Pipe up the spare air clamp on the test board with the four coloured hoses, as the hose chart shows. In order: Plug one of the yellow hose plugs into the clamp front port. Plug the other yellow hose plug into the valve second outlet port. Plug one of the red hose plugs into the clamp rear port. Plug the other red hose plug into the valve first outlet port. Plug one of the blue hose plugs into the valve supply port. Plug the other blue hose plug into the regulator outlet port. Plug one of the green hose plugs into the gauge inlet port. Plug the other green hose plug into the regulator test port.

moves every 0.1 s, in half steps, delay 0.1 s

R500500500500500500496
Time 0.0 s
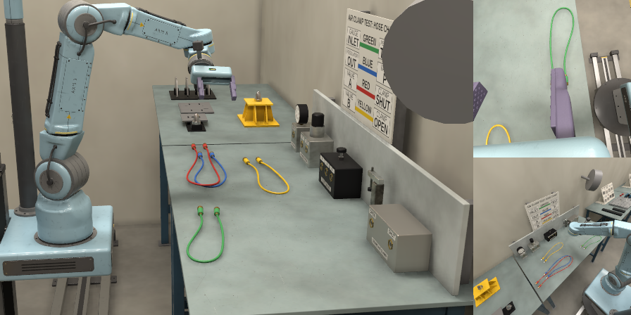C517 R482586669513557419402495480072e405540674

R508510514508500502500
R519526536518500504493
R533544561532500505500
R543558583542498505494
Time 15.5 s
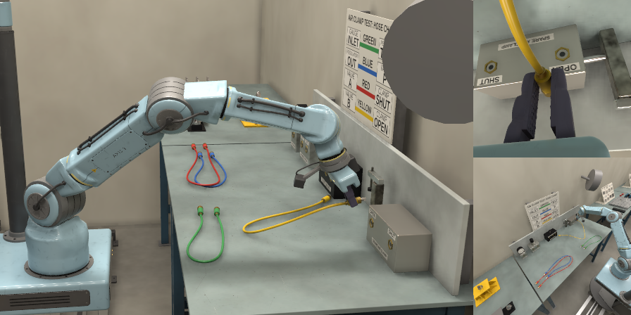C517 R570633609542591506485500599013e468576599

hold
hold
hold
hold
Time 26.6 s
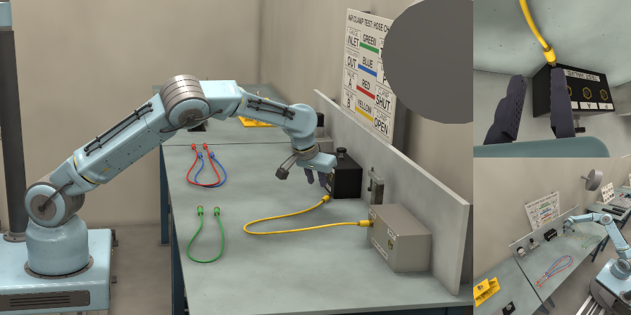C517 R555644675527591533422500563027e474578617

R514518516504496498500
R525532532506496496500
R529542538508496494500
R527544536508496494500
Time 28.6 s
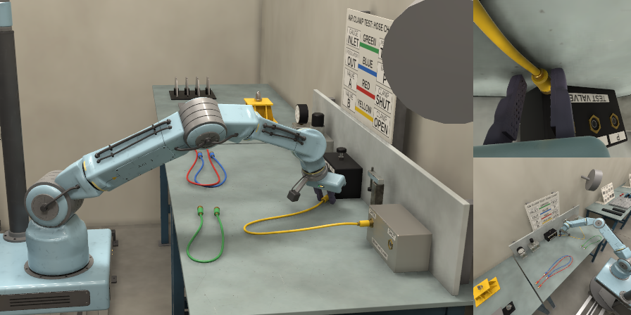C517 R564659684529588539420500560020e483592622

hold
hold
hold
hold
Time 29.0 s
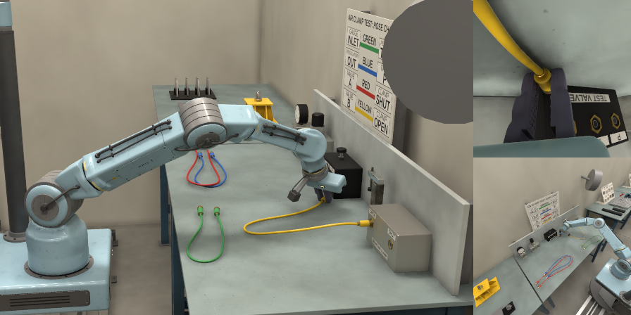C517 R564659684529588539420500560013e483592622

hold
R498472498500502500500
R496442496500504500500
R492420494500506500500
R492416496500510500500
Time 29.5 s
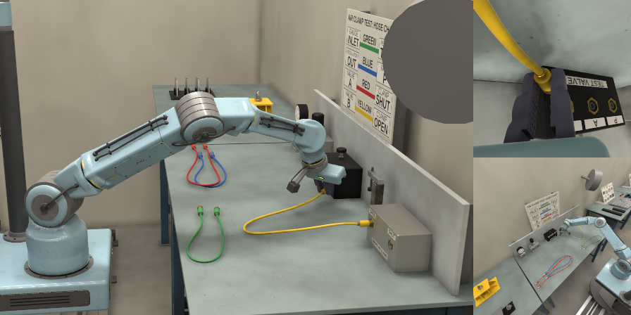C517 R563651684530588538421500562013e481588622

R490416500498518500500e470456513
R490426508498528502500
R490450514498538502500
R490478518496544502500
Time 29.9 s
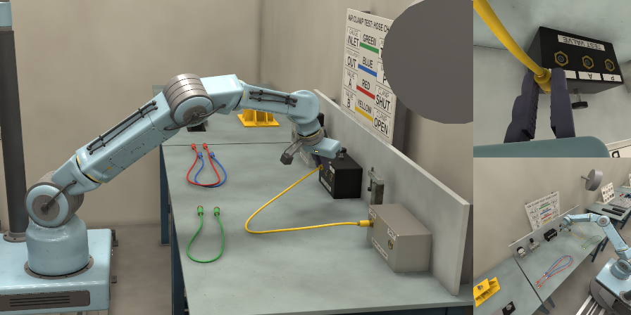C517 R561634684535588532433500574013e475579625

R490492520496548504500
R490498520498548504500
R490498520498546504500
R490498518498542504500
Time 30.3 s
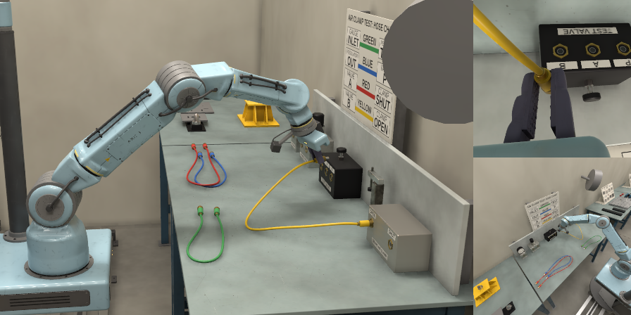C517 R559632689541590517463500593013e470573637

R492496514498532502500
R496496510498522500500
R498500504
R500502502500502502500
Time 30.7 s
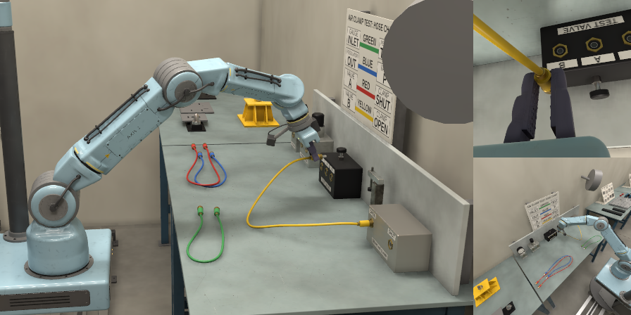C517 R557632692542590506484500599013e467572646

R500500498
hold
R500502500
R500522504500500502500
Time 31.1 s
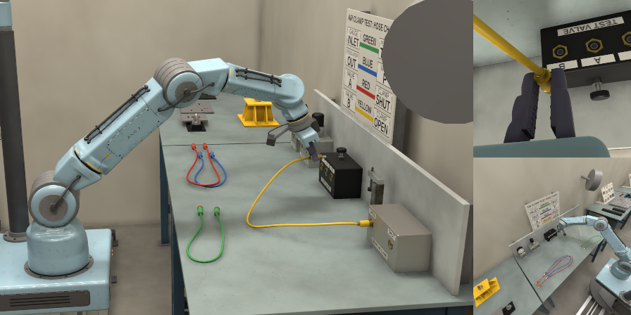C517 R557632692541591507484500599013e468573646

R502542508500500504500
R504554512500500506500
R504556512498500506500
R510550512498500504500
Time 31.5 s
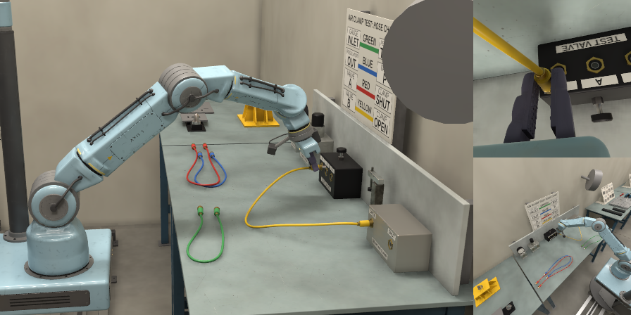C517 R558641693538592506484500599013e470576647

R516540512
R518522508500500502500
R518506504
R518500502
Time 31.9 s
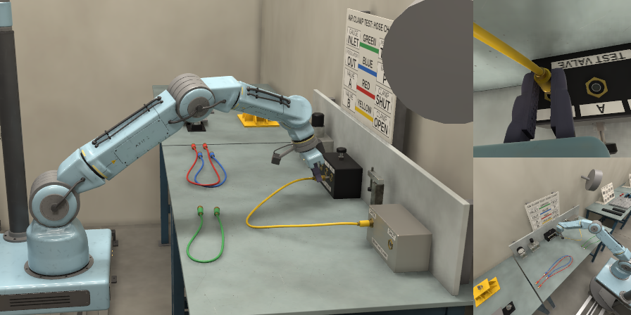C517 R561648696536593506484500599013e475583650

R516500502
hold
R506500500
R504500500
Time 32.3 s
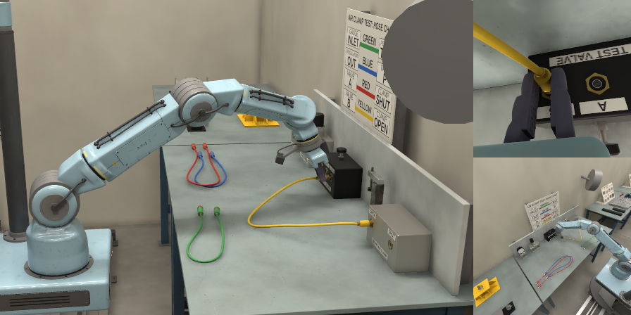C517 R563648696536593506484500599013e476586651

hold
hold
R508500500
R514500502
R518500502
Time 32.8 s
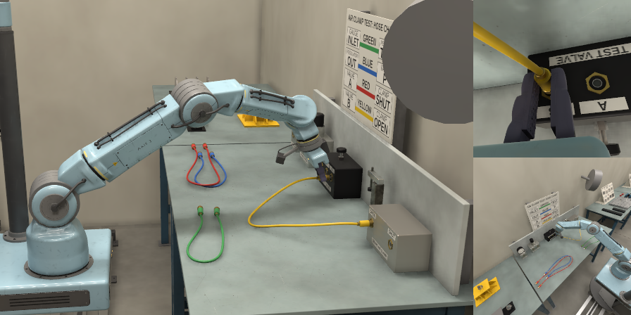C517 R564648696536593506484500599013e477586651

R518500502
R522500502
R522502504
R518500502
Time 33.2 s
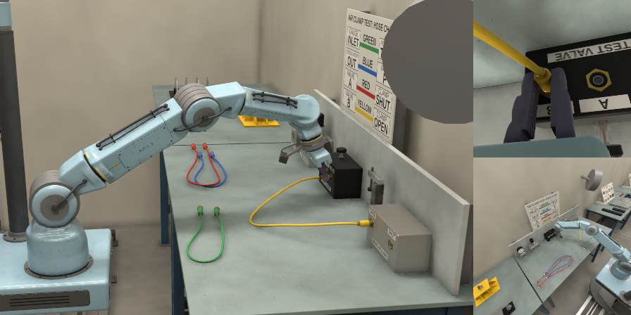C517 R566648696535594506485500599013e478589653

hold
hold
R508500500
R498500498
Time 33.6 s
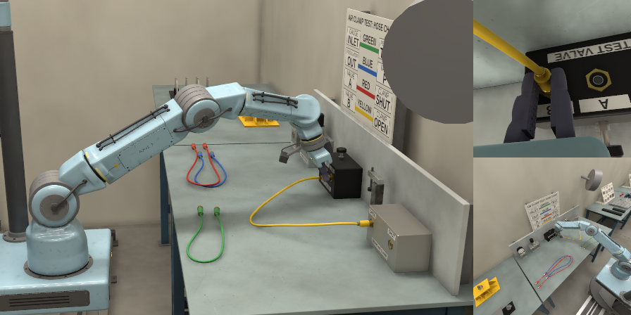C517 R566648696535594505485500599013e479590653

hold
R496500498
hold
hold
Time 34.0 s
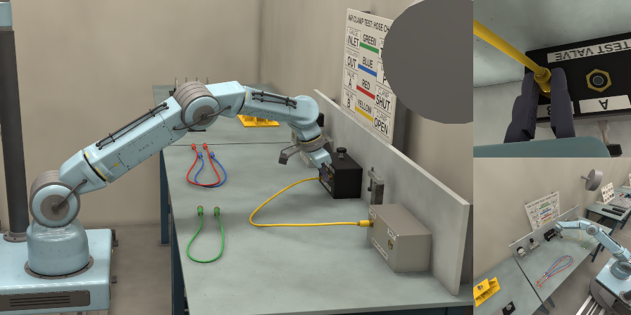C517 R566648696537593506484500599013e478588652

R498500500500502500513
R498500502
hold
hold
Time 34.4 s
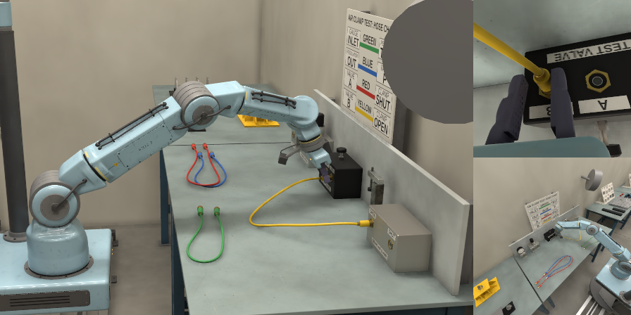C517 R565648697537593506485500599026e477588652

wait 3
R492470500
R480442502500498500500e484470490
R460430517500490500500
R449438537500480500500
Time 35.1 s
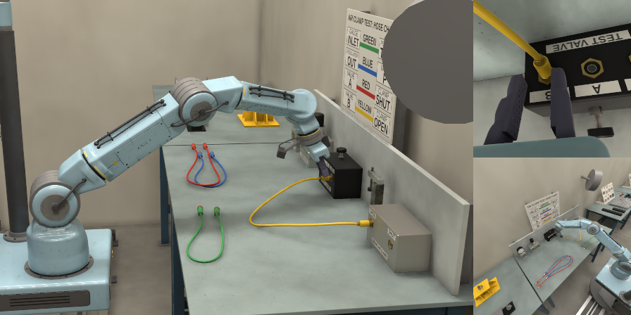C517 R563642697537593506484500599026e475585651

R433460567500468498500
R422482589500458498500
R416496599502452498500
R416500601502450498500
